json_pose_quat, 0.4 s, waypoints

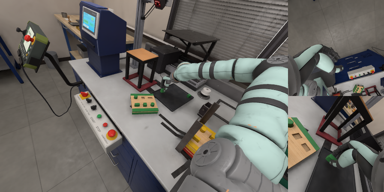R 457 -579 90, -1 0 -100, 93 -37 -1, 8, tips 13 28 104, 20 49 105, 5 49 105. L 400 480 420, 43 -81 -41, 20 -36 91, 21, tips 13 -23 104, 21 -56 105, 6 -56 105. Base. Head -43 32. Camera 169 -61 500, 49 -58 -65, -67 -73 15
{"right": {"position": [0.457, -0.579, 0.090], "rotation": [0.003, -0.829, -0.559, 0.005], "gripper": 0.008, "thumb": [0.013, 0.028, 0.104], "index": [0.020, 0.049, 0.105], "middle": [0.005, 0.049, 0.105]}, "left": {"position": [0.400, 0.480, 0.420], "rotation": [0.529, 0.813, 0.205, 0.128], "gripper": 0.021, "thumb": [0.013, -0.023, 0.104], "index": [0.021, -0.056, 0.105], "middle": [0.006, -0.056, 0.105]}, "base": [0.000, 0.000, 0.000], "head": [-0.756, 0.560]}

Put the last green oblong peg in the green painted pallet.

{"right": {"position": [0.484, -0.504, 0.078], "rotation": [0.001, -0.877, -0.480, -0.001], "gripper": 0.000, "thumb": [0.014, 0.038, 0.100], "index": [0.019, 0.043, 0.103], "middle": [0.005, 0.045, 0.103]}, "left": {"rotation": [0.530, 0.813, 0.205, 0.128]}, "head": [-0.754, 0.560]}
